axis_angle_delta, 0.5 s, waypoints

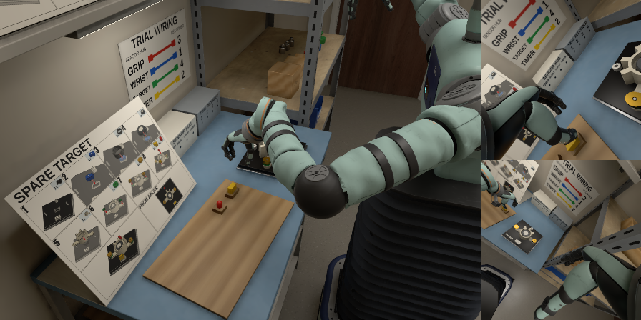R 267 -182 434, -34 7 -94, 92 -19 -34, 81, tips 13 -10 103, 18 89 104, 3 90 105. L 533 139 105, 0 -1 -100, -96 27 0, 37, tips 13 -14 104, 20 -64 105, 5 -64 105. Base. Camera 274 894 712, 26 -75 -61, -95 -32 0

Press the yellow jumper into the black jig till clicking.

right position: 0.0 0.0 0.0; rotation: 0.04 -0.98 0.21 0.9; thumb: 0.0 0.0 0.0; index: 0.0 0.0 0.0; middle: 0.0 0.0 0.0
left position: 1.1 4.5 -2.9; rotation: 0.05 0.04 1.00 6.8; gripper: 3.7; thumb: 0.1 0.1 0.0; index: 0.0 -0.1 0.0; middle: 0.0 0.0 0.0
